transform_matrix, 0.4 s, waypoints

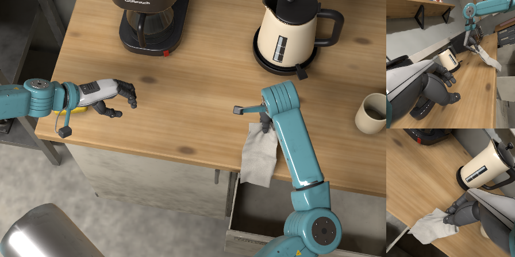R 570 -309 1023, -35 0 -94, 94 1 -35, 0, tips 14 39 126, 23 49 125, 5 49 126. L 539 36 1063, 4 -43 -90, -67 66 -35, 26, tips 15 -26 124, 24 -67 126, 7 -67 125. Camera -5 -269 2344, 37 9 -92, 19 -98 -2
right matrix: -0.010 0.938 -0.345 0.570 1.000 0.010 -0.002 -0.309 0.001 -0.345 -0.938 1.023; gripper: 0.000; thumb: 0.014 0.039 0.126; index: 0.023 0.049 0.125; middle: 0.005 0.049 0.126
left matrix: -0.740 -0.671 0.045 0.539 -0.620 0.656 -0.430 0.036 0.259 -0.346 -0.902 1.063; gripper: 0.026; thumb: 0.015 -0.026 0.124; index: 0.024 -0.067 0.126; middle: 0.007 -0.067 0.125

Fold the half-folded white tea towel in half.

right matrix: -0.010 0.943 -0.332 0.628 1.000 0.008 -0.008 -0.310 -0.005 -0.332 -0.943 0.995; thumb: 0.017 0.061 0.117; index: 0.022 0.042 0.123; middle: 0.005 0.038 0.121
left matrix: -0.741 -0.671 0.044 0.539 -0.620 0.656 -0.431 0.036 0.260 -0.347 -0.901 1.063; thumb: 0.015 -0.026 0.125; index: 0.024 -0.068 0.125
